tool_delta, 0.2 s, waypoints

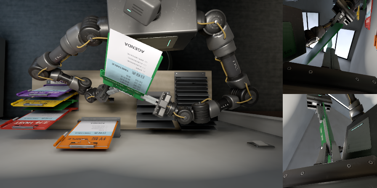R -131 915 58, 77 -63 13, 34 58 74, 12. L 0 855 18, -91 0 41, -41 -14 -90, 0. Base. Camera 2106, -1 100 4, 100 1 0

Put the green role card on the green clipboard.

R500500501500500500488 L508496499499500501500 B500500499
